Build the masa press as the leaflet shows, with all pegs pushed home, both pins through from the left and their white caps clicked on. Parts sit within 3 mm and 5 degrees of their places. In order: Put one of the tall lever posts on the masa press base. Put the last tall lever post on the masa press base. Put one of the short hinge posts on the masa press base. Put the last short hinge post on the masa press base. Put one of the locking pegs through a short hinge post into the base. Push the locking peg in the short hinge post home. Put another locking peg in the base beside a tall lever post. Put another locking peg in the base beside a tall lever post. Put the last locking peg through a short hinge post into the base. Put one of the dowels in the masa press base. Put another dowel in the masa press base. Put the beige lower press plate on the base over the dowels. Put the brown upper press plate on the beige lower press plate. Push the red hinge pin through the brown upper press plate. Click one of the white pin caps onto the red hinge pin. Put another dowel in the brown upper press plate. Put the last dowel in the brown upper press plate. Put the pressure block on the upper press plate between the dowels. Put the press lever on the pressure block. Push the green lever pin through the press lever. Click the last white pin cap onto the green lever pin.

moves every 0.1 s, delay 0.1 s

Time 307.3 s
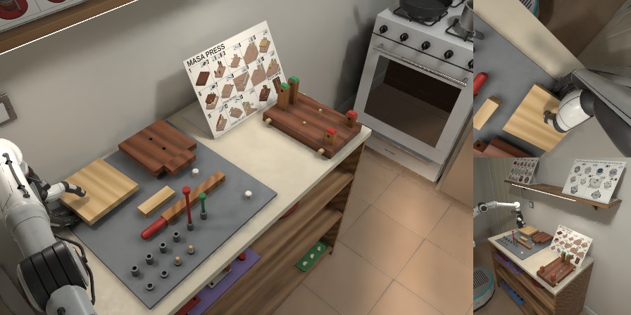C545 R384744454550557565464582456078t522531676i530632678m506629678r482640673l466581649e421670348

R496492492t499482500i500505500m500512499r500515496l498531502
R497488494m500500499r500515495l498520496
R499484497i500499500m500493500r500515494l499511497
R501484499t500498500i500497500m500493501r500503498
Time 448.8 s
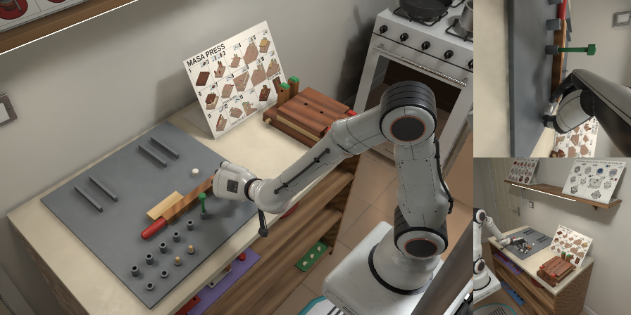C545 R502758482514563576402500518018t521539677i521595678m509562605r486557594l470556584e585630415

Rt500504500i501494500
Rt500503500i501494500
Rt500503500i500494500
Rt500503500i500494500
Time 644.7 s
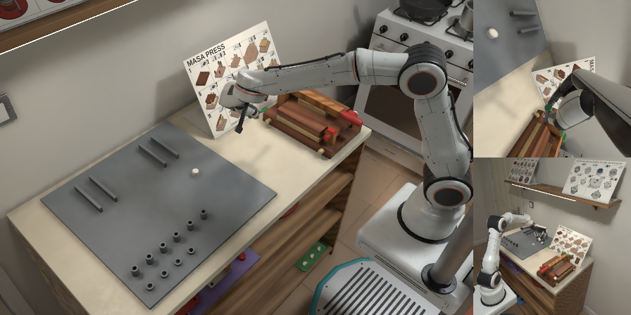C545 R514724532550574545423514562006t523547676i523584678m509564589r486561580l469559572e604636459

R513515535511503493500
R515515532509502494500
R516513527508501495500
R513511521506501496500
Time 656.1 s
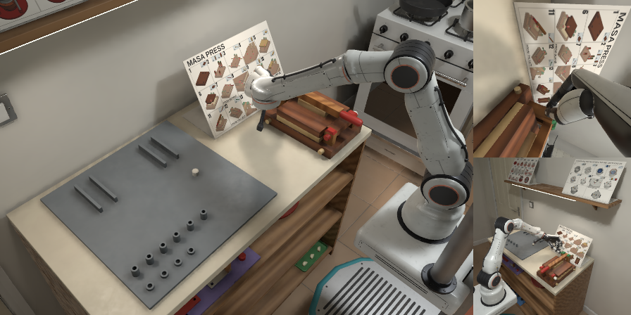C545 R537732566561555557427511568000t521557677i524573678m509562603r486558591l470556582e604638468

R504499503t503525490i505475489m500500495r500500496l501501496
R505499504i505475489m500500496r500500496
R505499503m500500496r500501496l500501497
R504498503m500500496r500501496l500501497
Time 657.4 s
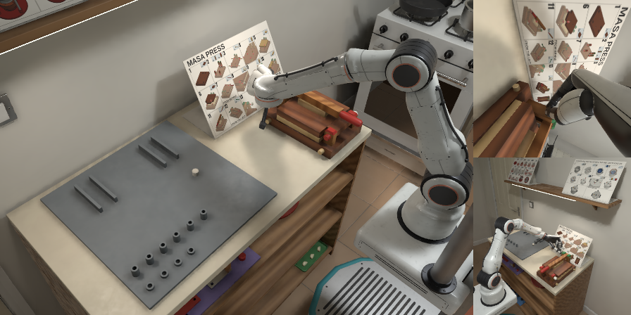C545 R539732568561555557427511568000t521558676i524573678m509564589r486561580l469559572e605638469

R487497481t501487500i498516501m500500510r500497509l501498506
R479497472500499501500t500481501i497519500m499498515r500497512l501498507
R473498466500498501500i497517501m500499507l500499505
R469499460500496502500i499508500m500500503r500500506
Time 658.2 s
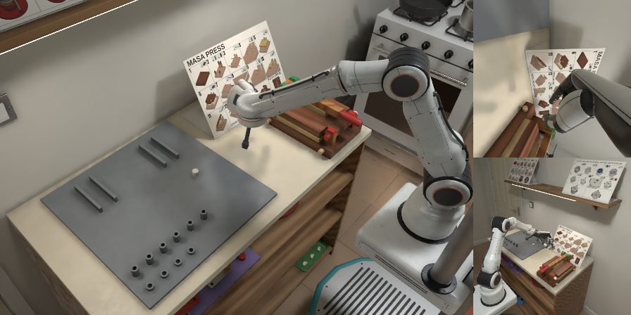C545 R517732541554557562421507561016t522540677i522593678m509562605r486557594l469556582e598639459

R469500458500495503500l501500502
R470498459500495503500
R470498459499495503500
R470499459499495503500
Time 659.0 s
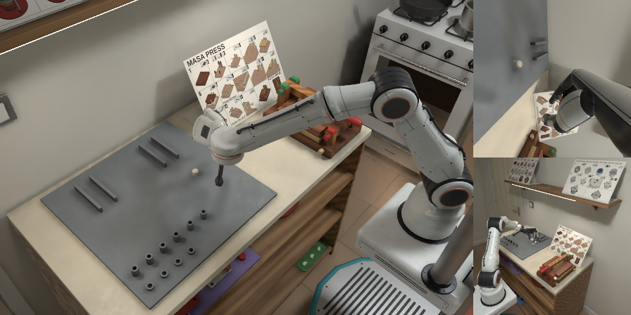C545 R489733506539561569413501549016t521540677i522593678m509562605r486557594l470556585e587647447

R466513465499494501500
R466514465498494502500
R467515467498494502500
R471515472499494501500
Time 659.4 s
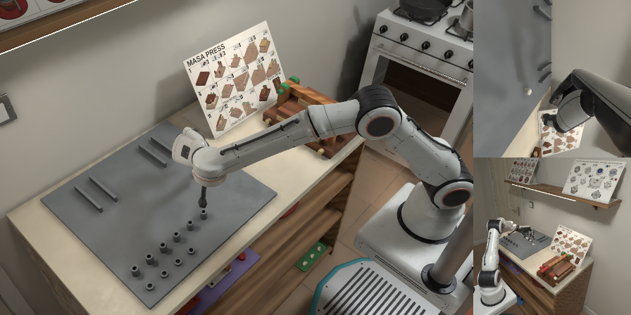C545 R473739491533562571409501542016t522540677i522593678m509562605r486557594l470556585e578656441

R479519483499495501500
R489523497
R499522509499498501500
R504519514
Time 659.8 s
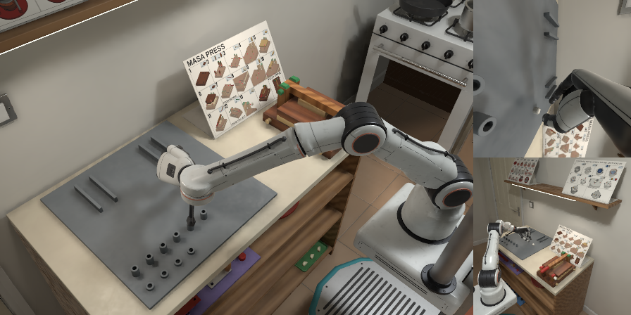C545 R465748485529563572407501537016t522540677i522593678m509562605r486557594l470556585e573663440

R506513512
hold
hold
R501498500
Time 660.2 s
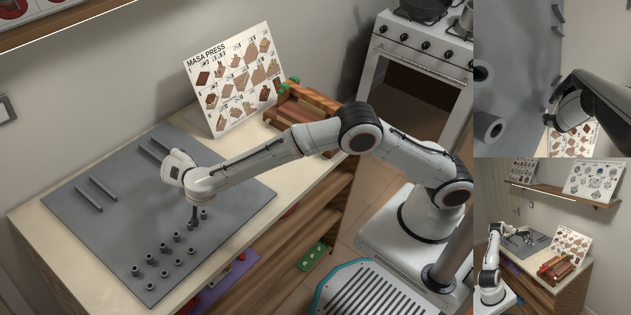C545 R466753489528563572407501536016t522540677i522593678m509562605r486557594l470556585e573662441

hold
hold
R502500502
R503501503500500501500
R503502505
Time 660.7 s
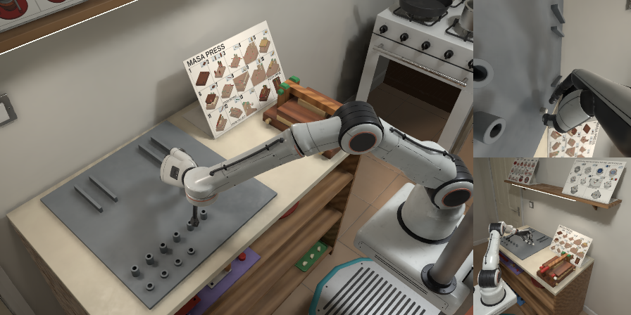C545 R466754489528563572407501536016t521540677i522593678m509562605r486557594l470556585e573662442

R503503506
R504505507
R504505508
R504505507
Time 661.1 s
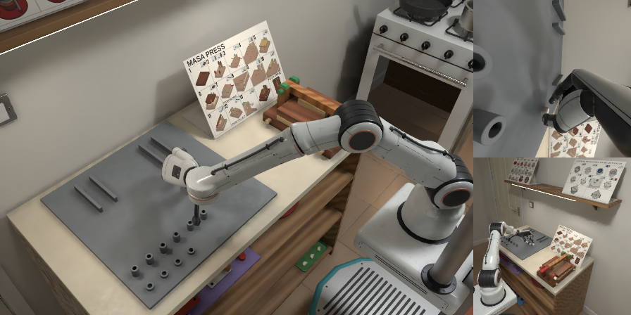C545 R467756492528564572407500536016t522540677i522593678m509562605r486557594l470556585e573662443

R504504506
R503503504
R502502503
R502501502
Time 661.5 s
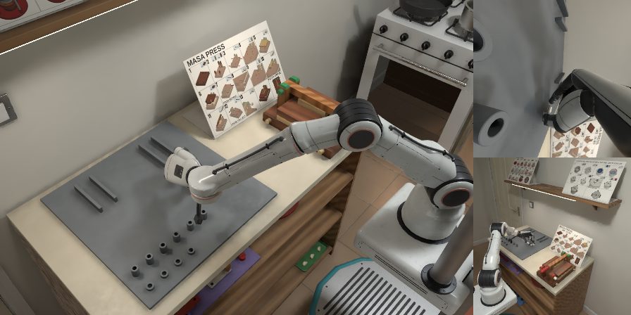C545 R468758494528564572407500536016t522540677i522593678m509562605r486557594l470556585e573663444

hold
hold
hold
Rt500503500i500496500
Rt500505500i500494500
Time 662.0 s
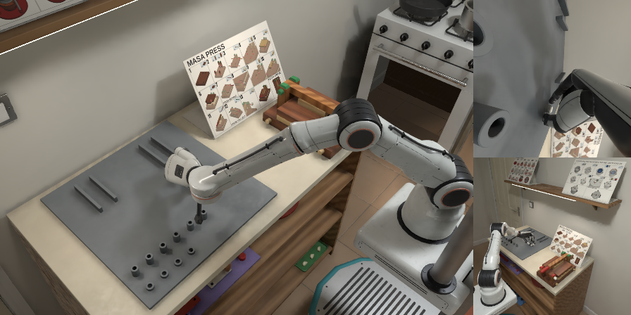C545 R468758495528564572407500536016t521540677i522593678m509562605r486557594l470556585e573662444

Rt500505500i500493500
Rt500505500i501493500
Rt500504500i501493500
Rt500500499i500497499
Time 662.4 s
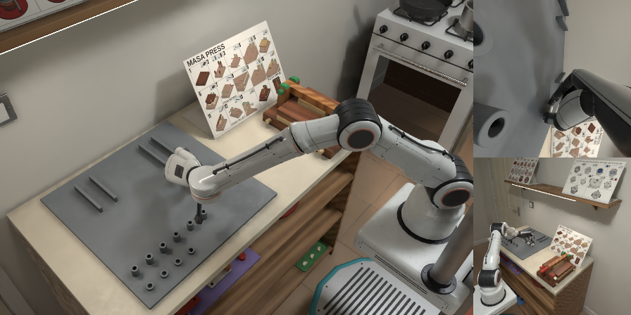C545 R468758495528564572407500536007t522545677i522586679m509562605r486557594l470556585e573662444

Rt500508497i501491496m500500499r500500498l500500499
Rt502518495i503484494m500500495r500500496l500500496
Rt502524493i503479493r500500496l501500496
Ri503480493m500500495r500500496l501501496
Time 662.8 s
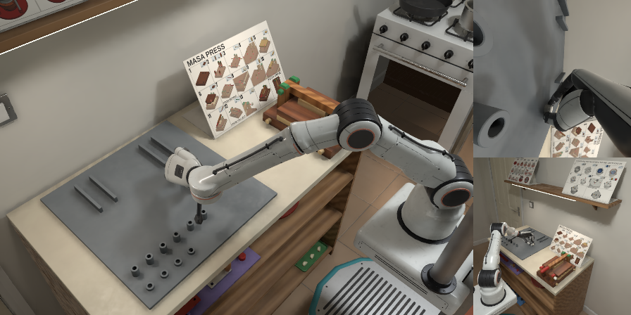C545 R468758495528564572407500536005t521546676i523583678m509563602r486557591l470556582e573662444

Ri503479492m500500496r500500496l501501496
Rm500500496r500501496
Rt503522493m500500496r500501496l500501497
Rm500500496r500501496l500501497
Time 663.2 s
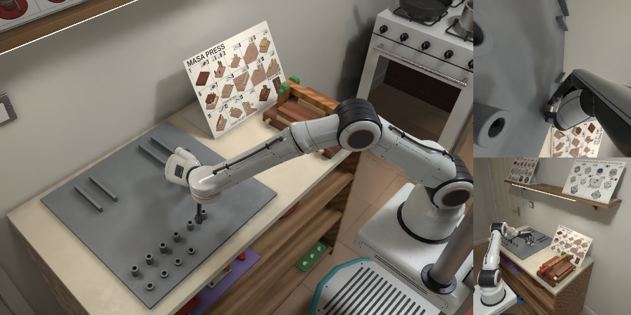C545 R468758495528564572407500536005t521546676i522582678m509563597r486558586l470557577e573662444

Rm500500496r499501496l500501497
Rm500500496r499501496l500501497
Rm500500496
Rm500501497r500502498l500501498
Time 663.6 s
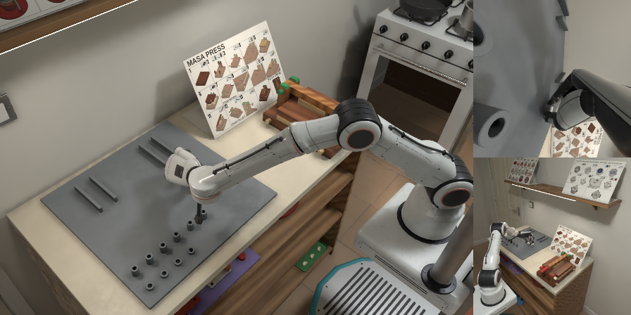C545 R468758495528564572407500536005t521546676i522582678m509563592r486559581l469559573e573662444

R502496500
R502493500
R502490500
R502487500
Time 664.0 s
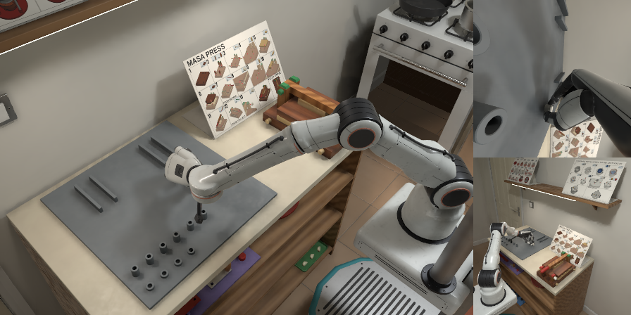C545 R468757495528564572407500536006t521546676i522582678m509564590r486560580l469560572e573661444

R503483499499501501500
R506478498497502501500
R510469498495502502500
R514461500494502503500
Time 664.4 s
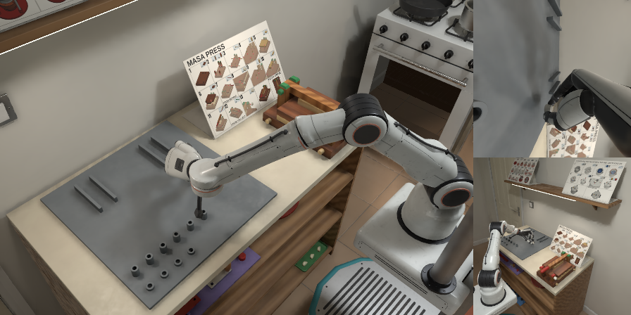C545 R469749494528566570407500537006t521546676i522582678m509564590r486560580l469560572e578656444

R520459505493503503500
R525465511491503503500
R532472520489504503500
R537478527489504503500
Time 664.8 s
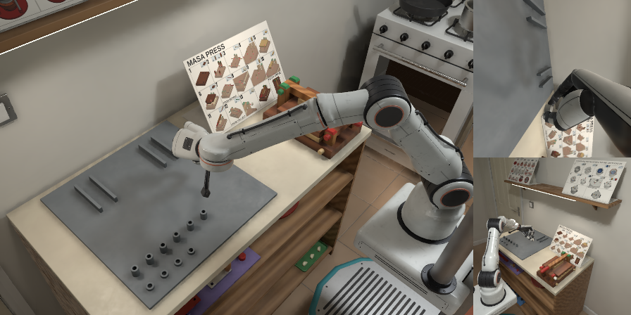C545 R478734497526575561408500540006t521546676i522582678m509564590r486560580l469560572e592643448

R539481531488504504500
R539481531488505504500
R539481531488505504500
R540481531488504504500
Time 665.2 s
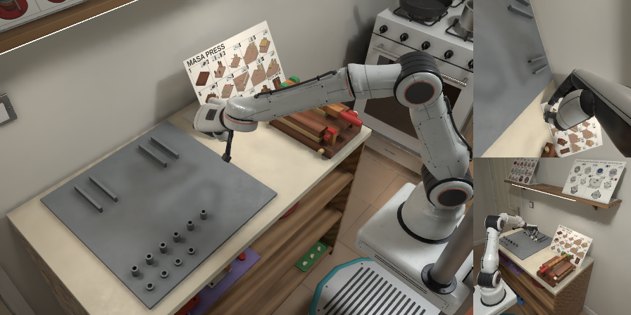C545 R494727509525585545411502546006t521546676i522582678m509564590r486560580l469560572e608633454

R539480530489504504500
R539480530489504504500
R538481530488504504500
R539481531488504504500t504523492i503481493m500500499r499501499
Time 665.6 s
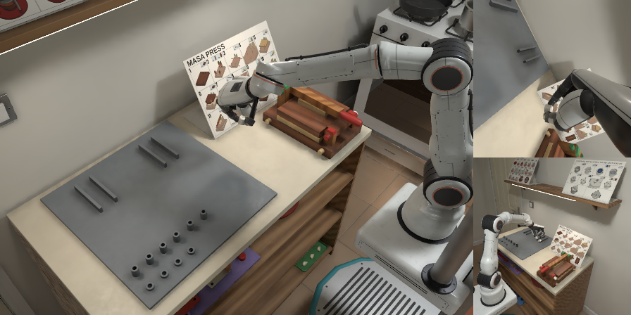C545 R510719521521593529413504549006t521546676i522582678m509564590r486560580l469560572e623628456

R540481532488505504500
R540482531489505504500
R539484531489504504500
R540486533489504505500
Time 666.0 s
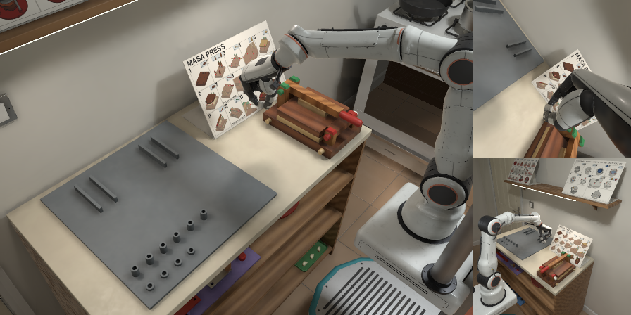C545 R527712534516598511416507554005t522547676i522583678m509564589r485561579l469560572e632627457

R537491536490504506500
R535495539490504508500
R534499541490504510500
R534501542491504512500
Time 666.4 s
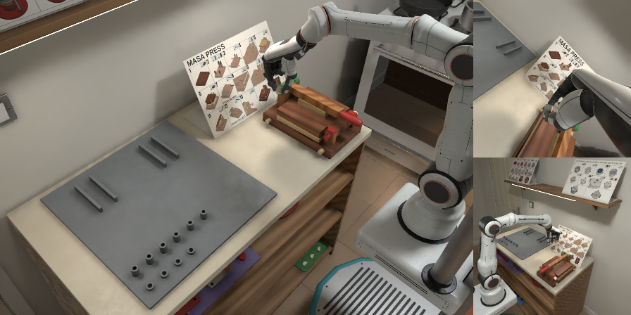C545 R541709549505600495418507557005t522547676i522583678m509564589r485561579l469560572e634627461

R533502540492504512500
R533503540492504511500
R533504540491504511500
R533504540491504511500
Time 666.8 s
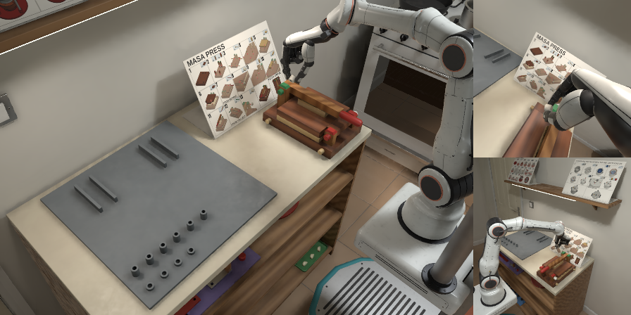C545 R554710566487597482421501561005t523547676i522583678m509564589r485561579l469560572e634630472

R534504541492504512500
R534505540492504512500
R529510538492503512500t502521493i504479493
R522516537492502512500
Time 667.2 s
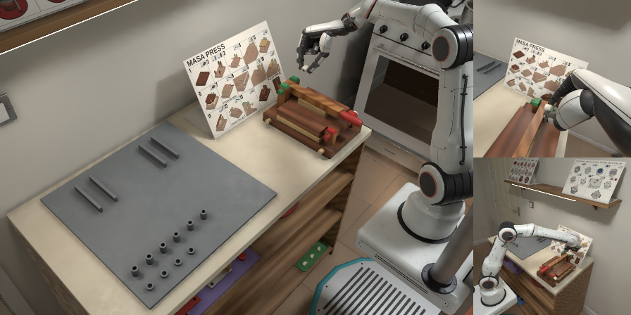C545 R568711584468590471424495565005t523547676i522583678m509564589r485561579l469560572e637636489

R512526533493501512500
R504534529494501512500
R495536519496501510500
R490534509497501507500
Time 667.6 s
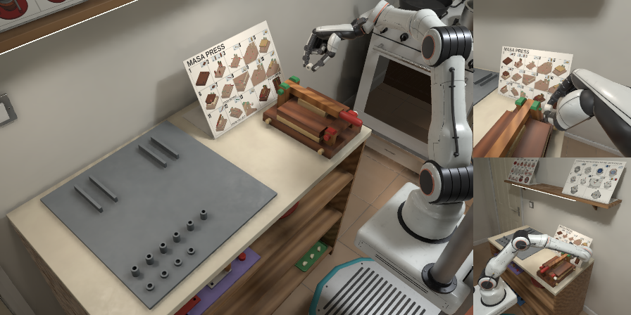C545 R571722598453580462427488567005t522547676i524583678m509564589r485561579l469560572e639649507

R488526498
R488518493500500501500
R492508493
hold
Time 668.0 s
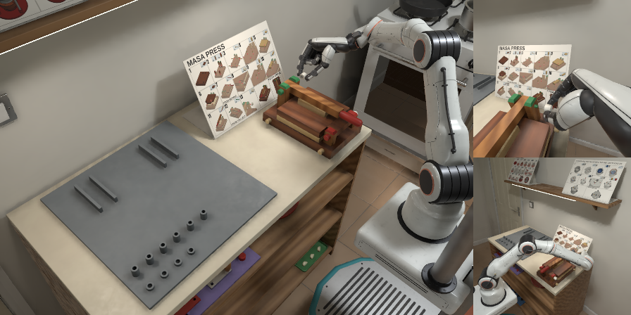C545 R567732598449576460427486567005t522547676i524583678m509564589r485561579l469560572e637652510

hold
hold
hold
hold
R499499498
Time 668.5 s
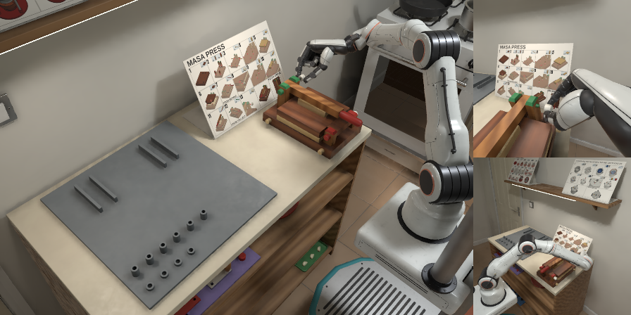C545 R566733598449577461427486567005t522547676i524583678m509564589r485561579l469560572e637652510

R499499497
hold
hold
hold
R499499497500501500500
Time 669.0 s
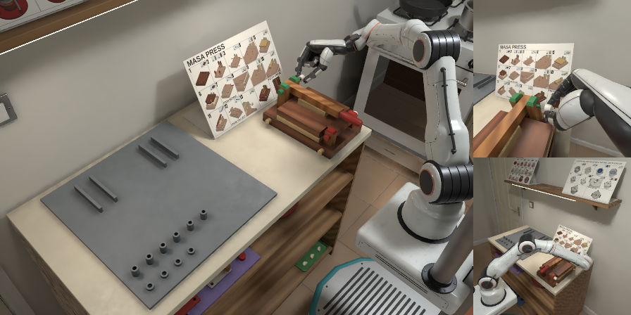C545 R566733597449577461427486567005t522547676i524583678m509564589r485561579l469560572e637652509

R497499496
R496499495500501501500
R497499495500502501500
R497499495
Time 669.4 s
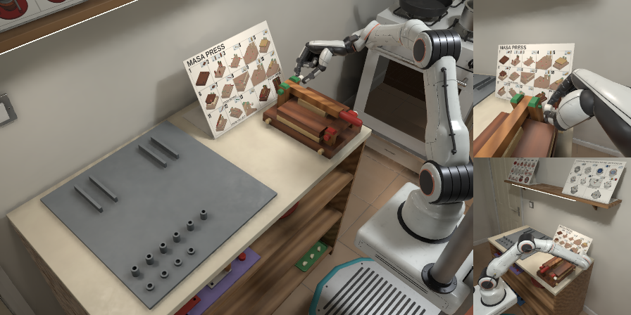C545 R565733596448576462429486569005t522547676i524583678m509564589r485561579l469560572e637650508

R497498495500501500500
R498499497
hold
hold
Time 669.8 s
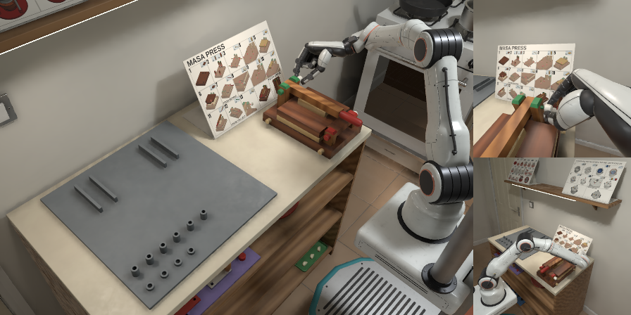C545 R564733595447576462429486569005t522547676i524583678m509564589r485561579l469560572e636649507

hold
R500499498
R499498497
R499498496
R499499497t503521493i502479492
R498499497
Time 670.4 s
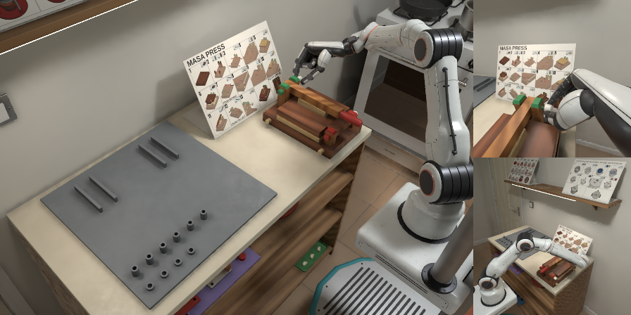C545 R563733594448576462429486569005t522547676i524583678m509564589r485561579l469560572e636649506

R498499497
R498499496
R499499497
R499498497
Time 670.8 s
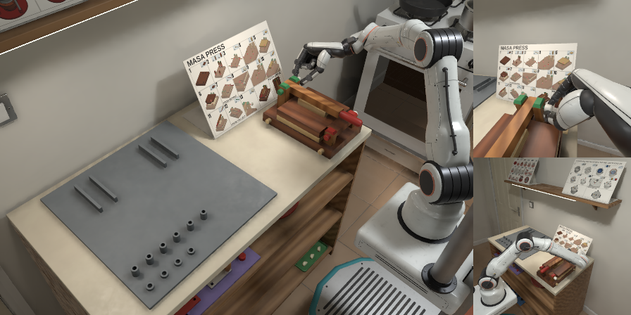C545 R562733593448576462429486569005t523547676i522583678m509564589r485561579l469560572e636648506

R498499497
R498499497
R499500497
R500499498
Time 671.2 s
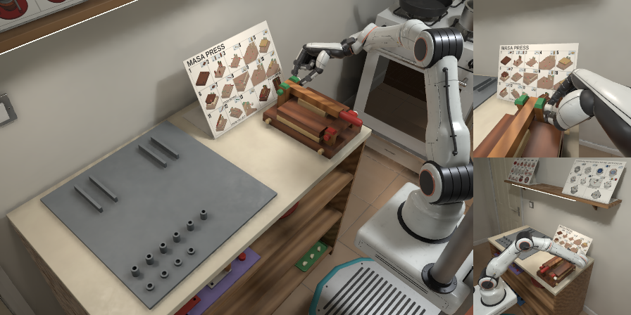C545 R561733592448576462429486569005t523547676i522583678m509564589r485561579l469560572e636648505

hold
hold
hold
R500498499
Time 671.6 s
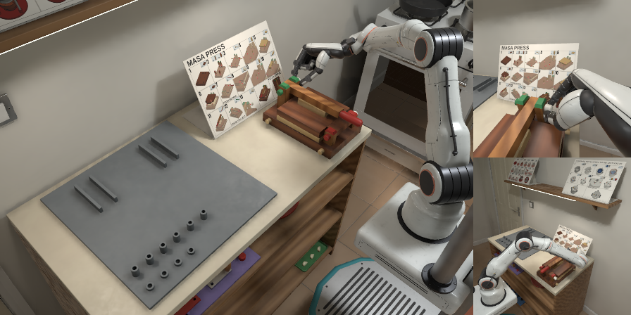C545 R561733592448576462429486569005t523547676i522583678m509564589r485561579l469560572e636648505

hold
hold
R500498498
hold
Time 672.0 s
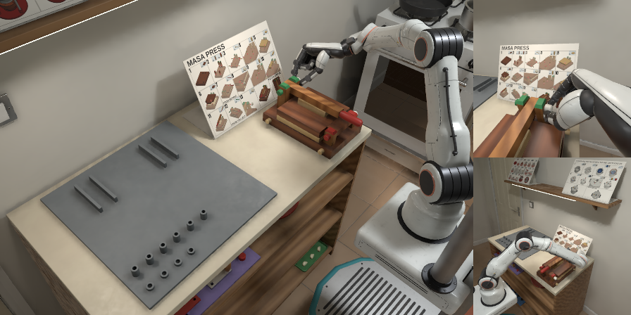C545 R561733592448576462429486569005t523547676i522583678m509564589r485561579l469560572e636648505

R499499498
hold
hold
hold
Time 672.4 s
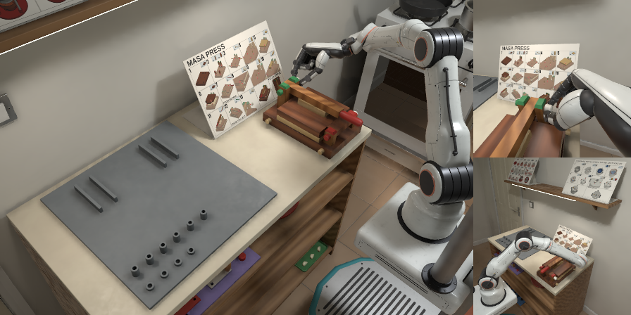C545 R561733592448576462429486569005t523547676i522583678m509564589r485561579l469560572e636648505

Rt501511497i502489496
Rt499500500i500499500
Rt500499500i500501500
Rt501499500i500501500
Rt501499500i500502500
